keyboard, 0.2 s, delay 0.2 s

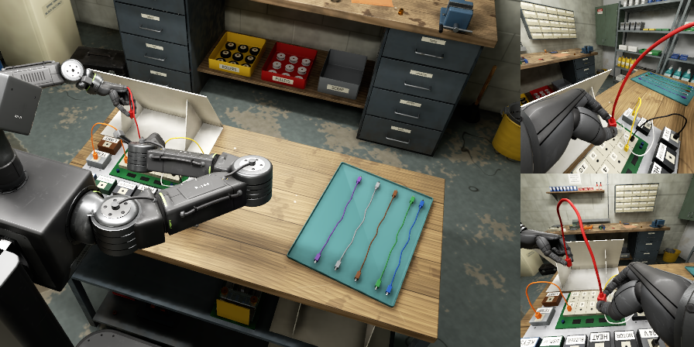R -295 952 948, -53 74 41, 62 0 79, 2, tips 13 29 104, 13 49 105, 5 38 55, -8 35 49, -19 35 44. L -361 953 1102, 45 74 -49, -74 0 -67, 1, tips 13 -30 104, 13 -50 106, 6 -37 55, -8 -35 49, -19 -35 44. Base. Camera 1214, 3 74 67, 100 -5 0

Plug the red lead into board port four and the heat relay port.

R> x2 L> x1 B 0 1 0.0
